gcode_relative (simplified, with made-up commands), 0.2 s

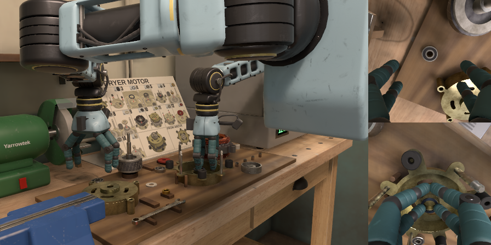R 387 -81 54, 0 -1 -100, -50 87 -1, 0, tips 19 -6 130, 19 7 130, -19 14 131, -19 -14 131. L 559 153 75, 0 0 -100, -88 -48 0, 87, tips 18 52 131, 19 -51 131, -19 -51 131, -19 51 131. Base. Camera -135 573 318, 67 -72 -18, -74 -68 0

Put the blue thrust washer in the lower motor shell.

T1 G91 G1 X-0.3 Y0.4 Z0.5
T2 G91 G1 X0.0 Y0.0 Z0.0 A0.0 B0.0 C0.0 S87.2
